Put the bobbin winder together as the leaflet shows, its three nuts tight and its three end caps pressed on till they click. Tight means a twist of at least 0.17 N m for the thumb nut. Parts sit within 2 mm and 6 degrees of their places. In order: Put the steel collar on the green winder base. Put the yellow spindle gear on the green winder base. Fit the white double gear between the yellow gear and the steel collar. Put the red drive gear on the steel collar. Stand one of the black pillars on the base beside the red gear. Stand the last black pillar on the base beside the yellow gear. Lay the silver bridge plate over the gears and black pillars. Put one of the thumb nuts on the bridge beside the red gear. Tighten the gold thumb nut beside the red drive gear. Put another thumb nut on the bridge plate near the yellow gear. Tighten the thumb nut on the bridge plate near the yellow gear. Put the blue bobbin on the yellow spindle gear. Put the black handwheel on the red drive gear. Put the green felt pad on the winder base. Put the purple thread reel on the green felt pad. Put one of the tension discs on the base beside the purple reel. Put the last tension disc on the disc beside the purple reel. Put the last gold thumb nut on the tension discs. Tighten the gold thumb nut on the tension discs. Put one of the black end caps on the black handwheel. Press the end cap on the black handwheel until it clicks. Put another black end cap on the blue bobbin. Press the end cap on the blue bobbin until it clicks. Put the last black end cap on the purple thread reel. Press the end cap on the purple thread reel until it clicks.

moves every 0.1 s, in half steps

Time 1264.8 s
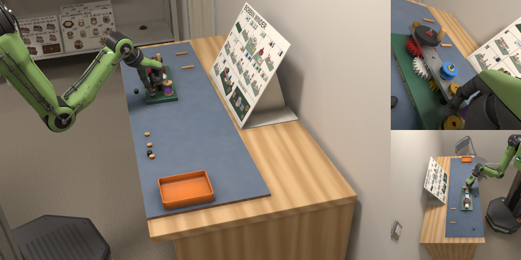C534 R452678590502600498572500569002t503535624i528558625m507545569r490541562e385669538

Rt508506499
Rt509506498i495494497
Rt510506498i494494497
Rt511506498i494494497
Rt511508498i494493497
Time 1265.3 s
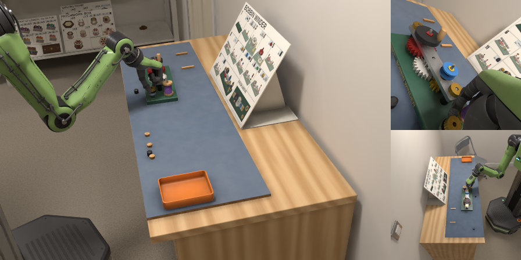C534 R452678590502600498572500569007t508531624i521562626m507545569r490541562e385669538

Rt511509497
Ri497491497
Rt505500500i497500500
Rt503497500i498503500
Rt501496500i499504500
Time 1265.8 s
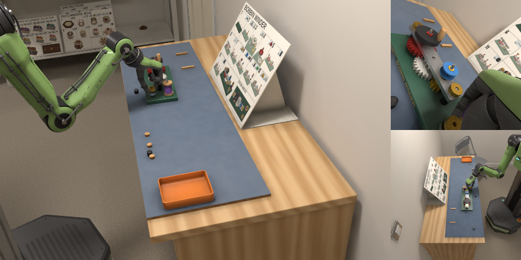C534 R452678590502600498572500569012t516528624i515566626m507545569r490541562e385669538

Rt498497499i502503499
Rt492499500i507501500
Rt487503500i512497500
Rt487506500i513494500
Rt493507500i508493500
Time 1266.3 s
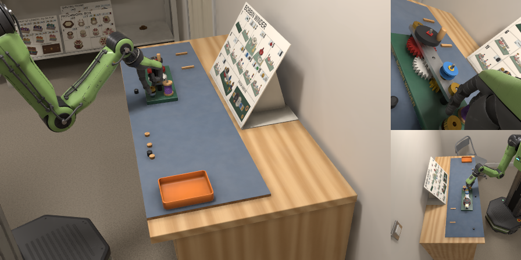C534 R452678590502600498572500569009t501530624i529563625m507545569r490541562e385669538

Rt500509499i500492499
Rt506510499i495490498
Rt508510499i494490498
Rt508506500i496493498
Rt508506499i496494497
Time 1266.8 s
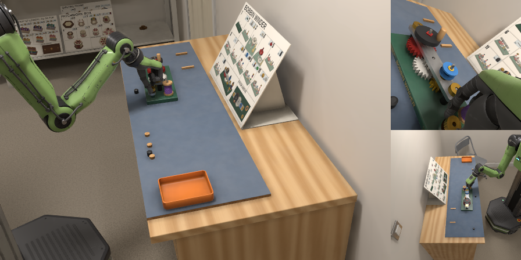C534 R452678590502600498572500569002t503535624i527558626m507545569r490541562e385669538

Rt509506499i495494497
Rt510506498i495494497
Rt510506498i494494497
Rt511507497i494493497
Rt511508497i495492497
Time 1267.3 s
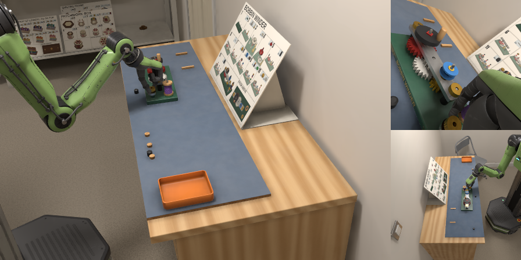C534 R452678590502600498572500569008t510531624i520563625m507545569r490541562e385669538

Rt510509497i496491497
hold
Rt503499500i498501500
Rt501496500i499504500
Rt500496500i501504500
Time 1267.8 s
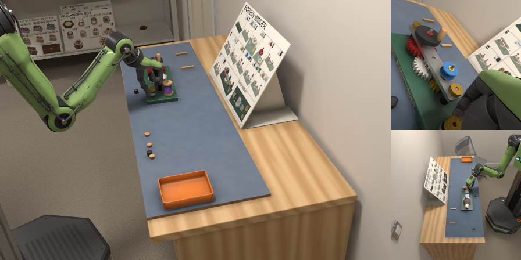C534 R452678590502600498572500569013t516527624i515566625m507545569r490541562e385669538

R500500500t495498500i505502500
Rt489501500i510499500
Rt486505500i513495500
Rt490507500i510493500
Rt497508499i504493499
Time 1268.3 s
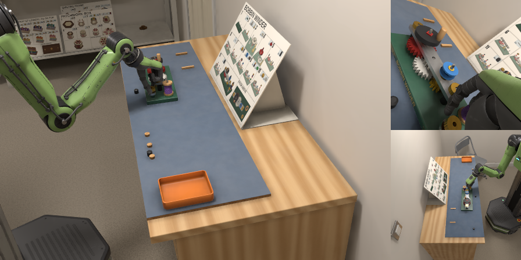C534 R452678590502600498572500569007t501531624i530562625m507545569r490541562e385669538

Rt504510499i497491498
Rt507510499i494490498
Rt508507500
Rt508506499i496493498
Rt508506499i495494497
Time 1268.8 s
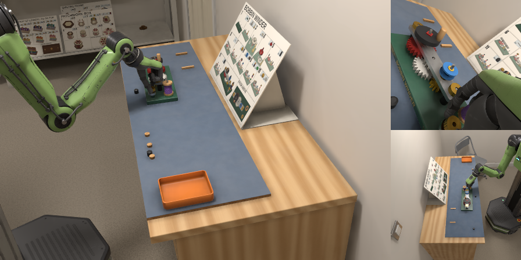C534 R452678590502600498572500569002t504534624i527558626m507545569r490541562e385669538

Rt509506498
Rt510506498i494494497
Rt511507498i494493497
Rt511508498i494493497
Rt510509497i495492497
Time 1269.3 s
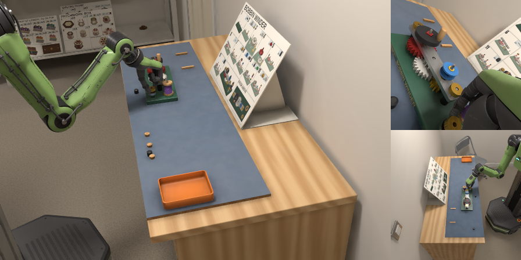C534 R452678590502600498572500569009t511530624i518563625m507545569r490541562e385669538

Rt509510497
Rt504500500i498500500
Rt502497500i499503500
Rt501496500i499504500
Rt498497500i503503500
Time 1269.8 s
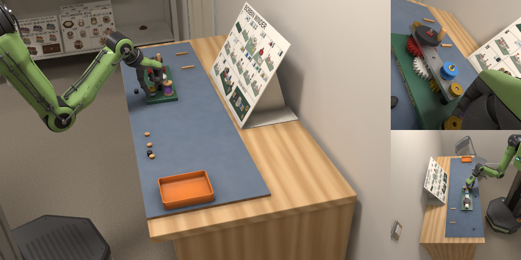C534 R452678590502600498572500569014t515527624i515567625m507545569r490541562e385669538

Rt492500500i509500500
Rt487504500i513496500
Rt487507500i512494500
Rt493507499i506493499
Rt501509499i499492499
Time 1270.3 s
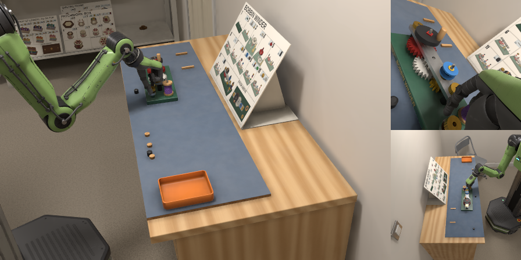C534 R452678590502600498572500569005t501533624i530560625m507545569r490541562e385669538

Rt507510499i495490498
Rt508510499i495491498
Rt508506500i495493498
Rt508506499i495494498
Rt509506498i495494497
Rt510506498i495494497
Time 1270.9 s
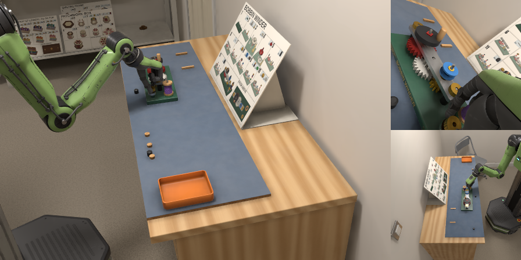C534 R452678590502600498572500569003t504534624i525560626m507545569r490541562e385669538

Rt511507498i495494497
Rt511507498i494493497
Rt511509497i495492497
Ri496491497
Rt508510497
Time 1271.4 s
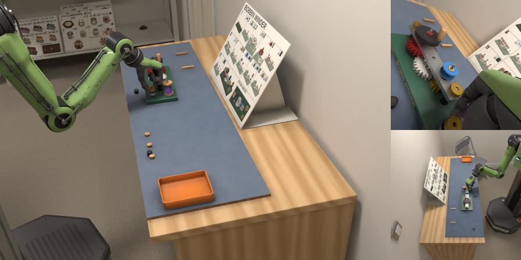C534 R452678590502600498572500569009t513530624i517563625m507545569r490541562e385669538

Rt503498500i498502500
Rt502496500i499505500
Rt499496500i501504500
Rt493498500i506502500
Rt488502500i511498500
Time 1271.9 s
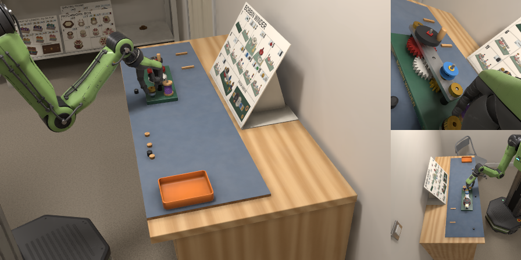C534 R452678590502600498572500569015t513526624i518568625m507545569r490541562e385669538

Rt486506500i513494500
Rt491508500i509493500
Rt499508499i502492499
Rt505510499i496490498
Rt508510498i494490497
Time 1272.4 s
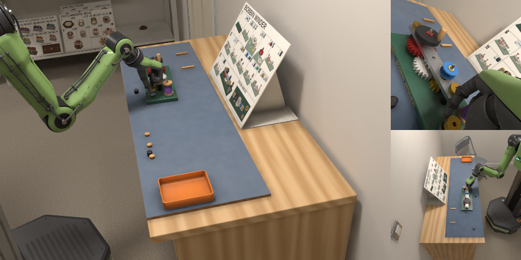C534 R452678590502600498572500569002t502535624i529558625m507545569r490541562e385669538

Rt508506499i495493498
Rt509506499
Rt509506499i496494498
Rt510506498i495494497
Rt510506498i494494497
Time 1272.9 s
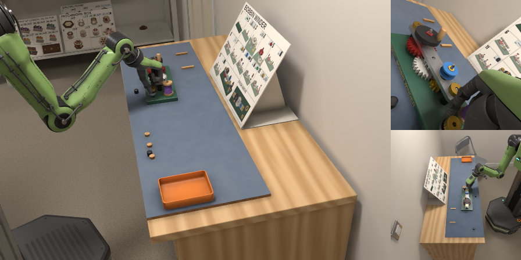C534 R452678590502600498572500569004t505533624i525560626m507545569r490541562e385669538

Rt511507498i494493497
Rt511508498i495492497
Rt510509497i495492497
Rt508510497i497491497
Rt504499500i498501500
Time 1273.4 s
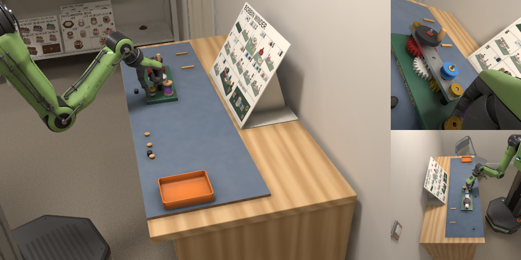C534 R452678590502600498572500569009t514530624i516563625m507545569r490541562e385669538

Rt502496500i499504500
Ri500504500
Rt496497500i504503500
Rt490501500i510499500
Rt486505500i513495500
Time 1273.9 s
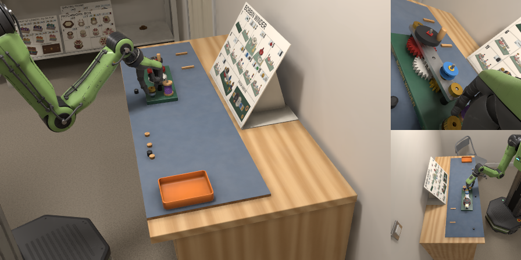C534 R452678590502600498572500569015t511526624i520568625m507545569r490541562e385669538

Rt488507500i511493500
Rt495508499i504493499
Rt503509499i498492498
Rt507510499i494490498
Rt509507500
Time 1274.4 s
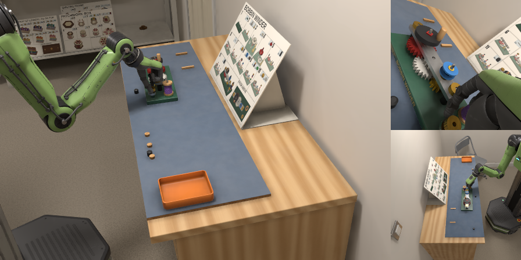C534 R452678590502600498572500569001t502535624i528558625m507545569r490541562e385669538

Ri496493498
R500502500t509506499i496494497
Rt509506498i495494497
Rt510506498i494494497
Rt511507497i494494497
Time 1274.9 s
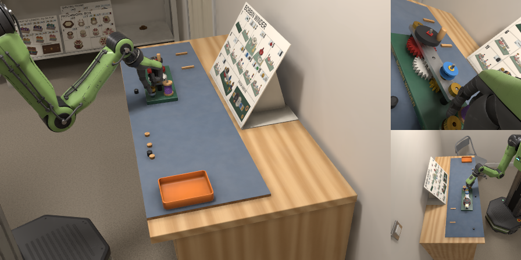C534 R452678590502600498572500569005t505533624i524561625m507545569r490541562e385669538

Rt511508497i494493497
Rt511509497
Ri497491497
Rt504500500i497500500
Rt502497500i498503500
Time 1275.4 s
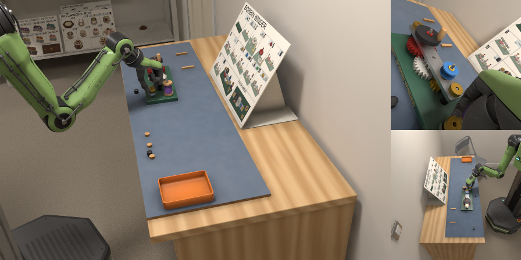C534 R452678590502600498572500569010t514530624i516564625m507545569r490541562e385669538

Rt501496500i499504500
Rt498497500i502503500
Rt493499500i508501500
Rt488503500i513497500
Rt487506500i513494500
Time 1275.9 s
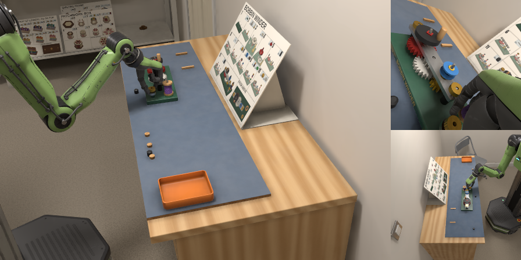C534 R452679590502600498572500569014t508527624i523567625m507545569r490541562e385669538

Rt492508500i507493500
Rt500509500i500492499
Rt506510499i495490498
Rt508510498i494490497
Rt508506499i495493498
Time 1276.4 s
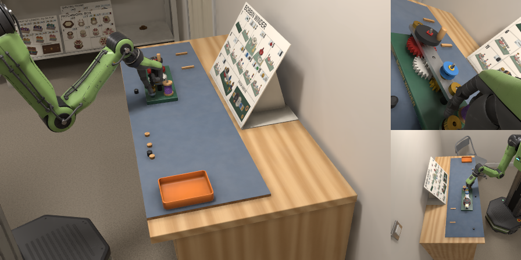C534 R452679590502600498572500569001t503536624i528558625m507545569r490541562e385669538

Rt509505499i496494498
Ri495494498
Rt510506498i495494497
Rt510507498i494494497
Rt511508498i495493497
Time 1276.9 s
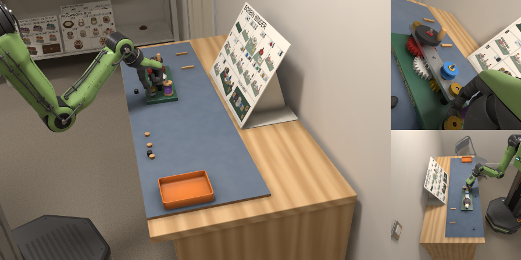C534 R452679590502600498572500569006t507532624i523561625m507545569r490541562e385669538

Rt511509497i495492497
Ri496491497
Rt508510497
Rt503499500i498501500
Rt502496500i499504500
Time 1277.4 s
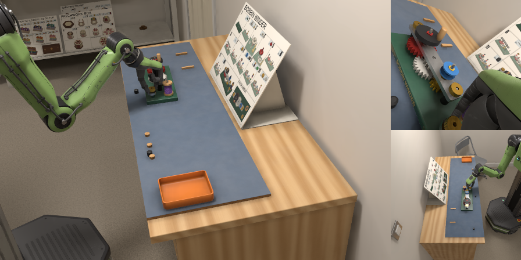C534 R452679590502600498572500569010t515529624i515564625m507545569r490541562e385669538

Rt500496500i500504500
Rt495498500i505502500
Rt489502500i511499500
Rt486505500i513495500
Rt490507500i510493500
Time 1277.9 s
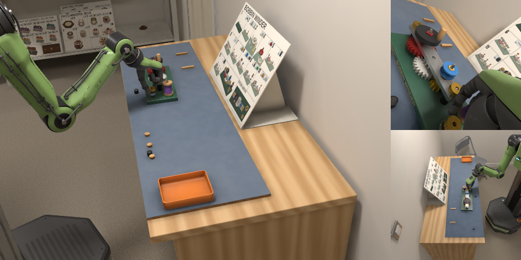C534 R452678590502600498572500569012t505528624i526565626m507545569r490541562e385669538

Rt497508499i503493499
Rt504510499i497491498
Rt507510498i494490497
Rt508506499i495493498
Rt508506499
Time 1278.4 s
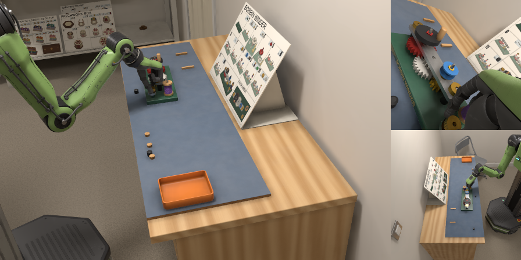C534 R452678590502600498572500569002t503535624i527559625m507545569r490541562e385669538

Rt509506499i496494498
Rt509506499i495494498
Rt510506498i494494497
Rt511507498i494493497
Rt511508498i495492497
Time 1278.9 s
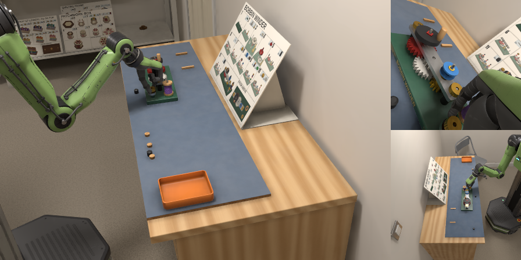C534 R452678590502600498572500569007t507531624i521562625m507545569r490541562e385669538

Rt510509497i496491497
Rt509510497i497491497
Rt504500500i497501500
Rt502497500i499503500
Rt501496500i500504500
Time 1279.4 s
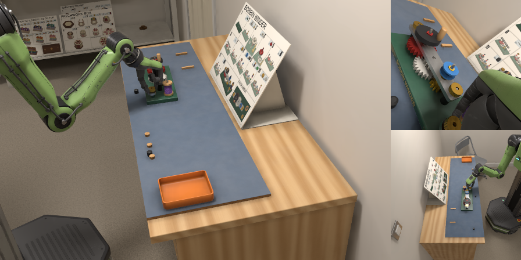C534 R452678590502600498572500569012t515528624i515565626m507545569r490541562e385669538

Rt497497500i503503500
Rt492500500i509500500
Rt487504500i513496500
Rt487507500i512494500
Rt494508499i506493499
